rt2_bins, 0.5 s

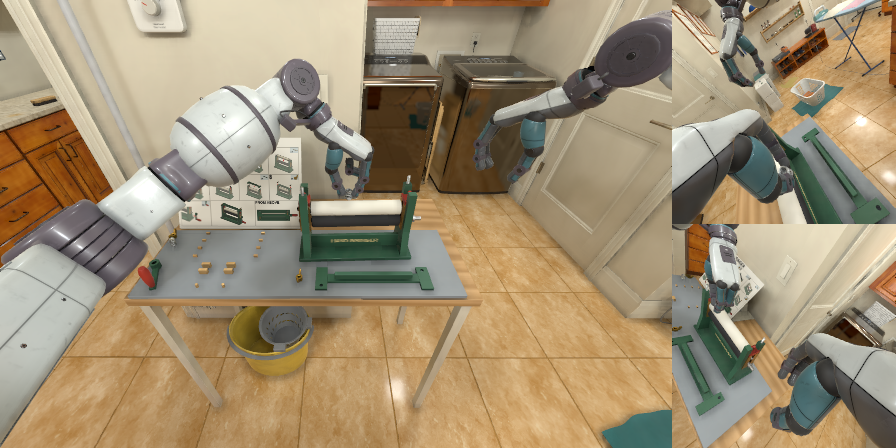R 724 -396 327, 0 -1 -100, 92 39 0, 48, tips 21 24 153, 34 93 155, 10 92 155. L 784 -84 251, 1 -1 -100, 13 99 -1, 4, tips 21 -38 153, 24 -70 155, 9 -56 79. Base. Head -4 38. Camera 221 -7 589, 79 -6 -62, -8 -100 0

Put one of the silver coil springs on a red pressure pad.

0 128 128 128 128 128 128 152 128 128 128 128 128 128 128 128 128 146 38 142 127 128 137 255 128 128 128 128 128 128 128 128 128 128 128 128 128 128
